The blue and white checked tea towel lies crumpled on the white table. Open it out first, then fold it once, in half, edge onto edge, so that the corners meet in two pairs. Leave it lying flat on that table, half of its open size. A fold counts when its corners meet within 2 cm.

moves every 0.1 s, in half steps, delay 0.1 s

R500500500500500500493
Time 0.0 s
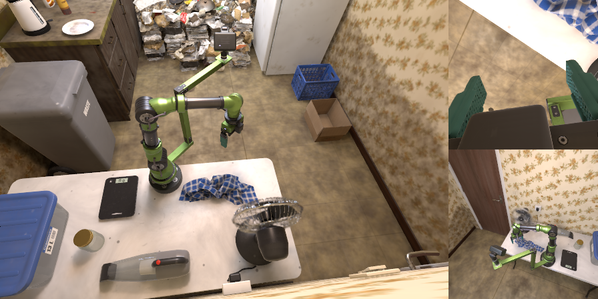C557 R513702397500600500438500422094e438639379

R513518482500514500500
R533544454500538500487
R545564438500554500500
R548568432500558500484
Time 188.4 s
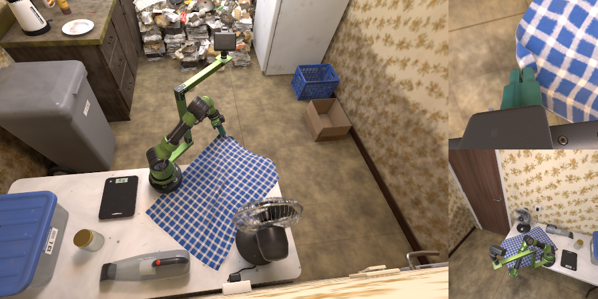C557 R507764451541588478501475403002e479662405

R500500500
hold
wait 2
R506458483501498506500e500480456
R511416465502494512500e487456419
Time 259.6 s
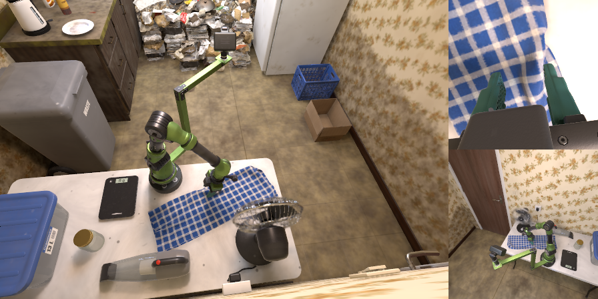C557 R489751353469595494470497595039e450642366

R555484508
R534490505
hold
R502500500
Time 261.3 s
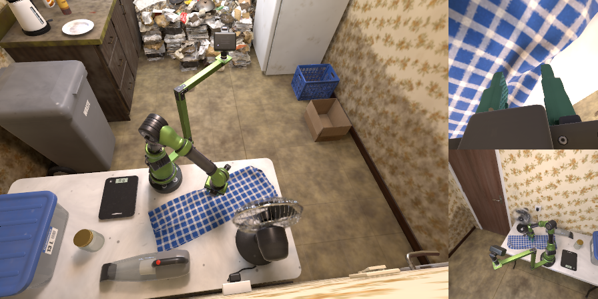C557 R494749351487598515405483526045e446641362

R488504496524444489500
R490502497524444487500
R488504496524444487504
R484506496522448489500
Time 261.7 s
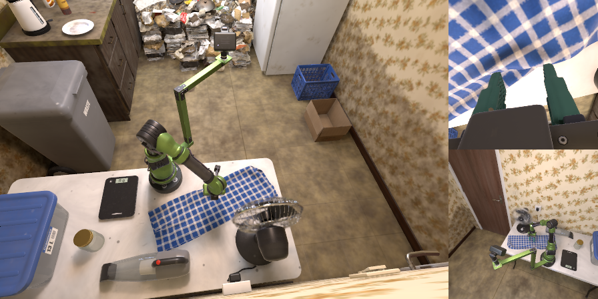C557 R491750351487595527402491484050e446642357

R478514495519454491500
R464534497513472494500
R451554503
R459554517500498500500
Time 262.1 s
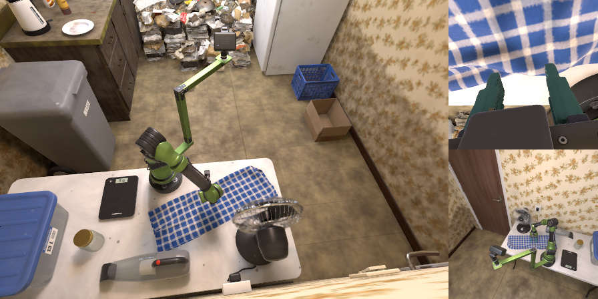C557 R485756350484593534409500458050e446645351

R474544527
R482536532
R485530532
R488522529
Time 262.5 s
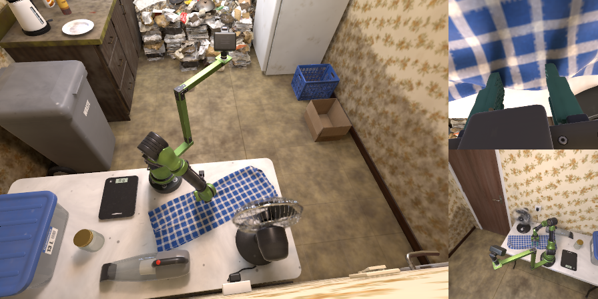C557 R479765356484593534410500457050e447646347

R488516527
R487512524
R489508525
R489504523
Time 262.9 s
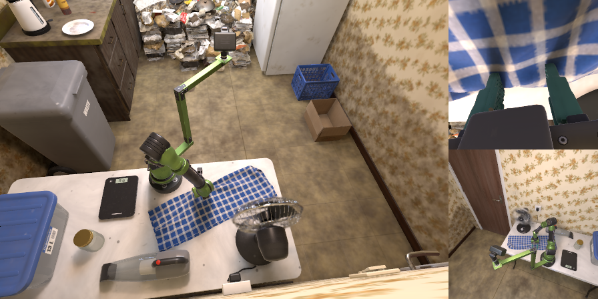C557 R477768362484593534410500457050e449646348

R489498521
R496468514
R506434503
R523420495
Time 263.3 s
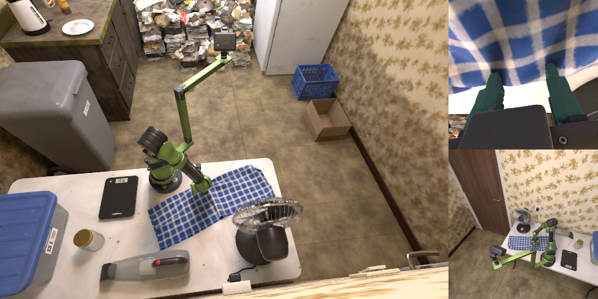C557 R476764365484593534410500457050e447644352

R538422491
R548426488
R548432486
R532458490
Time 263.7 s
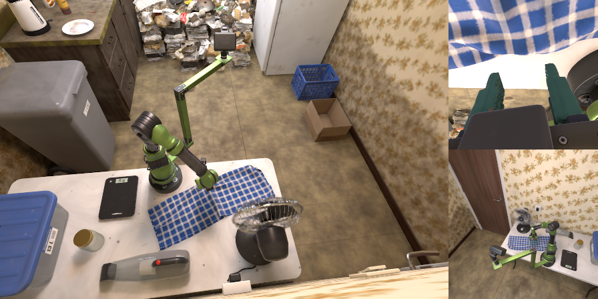C557 R484747363484593533410500457050e441640364

hold
R502498500
hold
R503502494498500498506
R519514466483500492500
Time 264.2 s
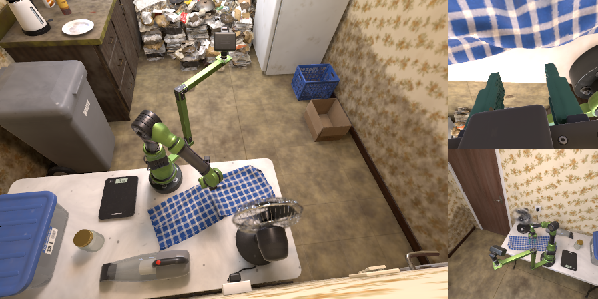C557 R486744362484593534410500457050e441640364

R537528438466500485511
R547532426456500480500
R547532424454500480517
R545530425454500480500
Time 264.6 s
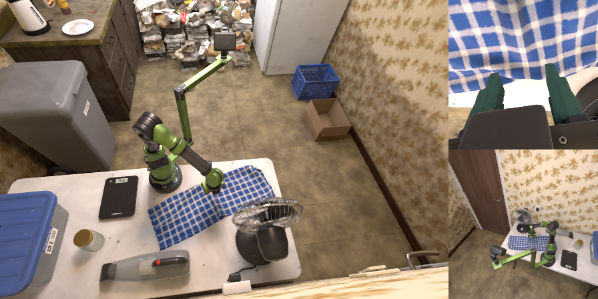C557 R493749351493599514410500457050e442640363

R540532431458502480500
R537546436472500484500e534516460
R532560444487500492500e547528438
R521562463494500497500
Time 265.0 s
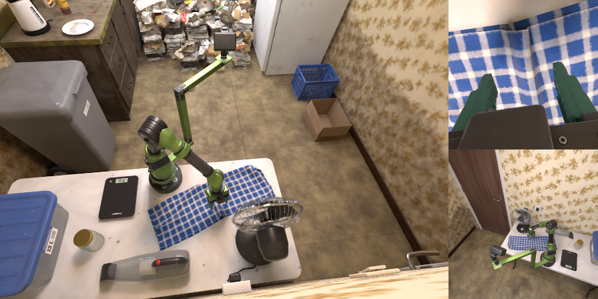C557 R502758335507599486410500457067e450644355

R509554481
R503538492
R500524498500500500510
R503512496
